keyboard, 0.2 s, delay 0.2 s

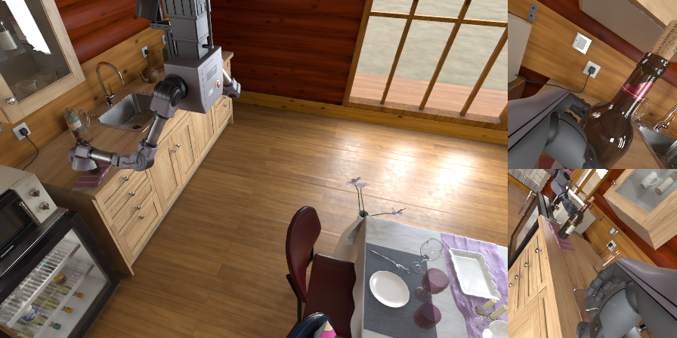R -576 1014 1780, -27 96 -1, -84 -24 -48, 39, tips 15 20 124, 23 74 126, 5 74 125, -13 74 122, -34 75 109. L -951 1046 1305, 6 43 90, 100 0 -6, 96, tips 15 12 123, 26 -105 124, 5 -106 125, -16 -106 122, -39 -99 105. Base. Camera 1368, 0 67 74, 100 0 0

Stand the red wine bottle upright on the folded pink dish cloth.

L> d4 r5 s28
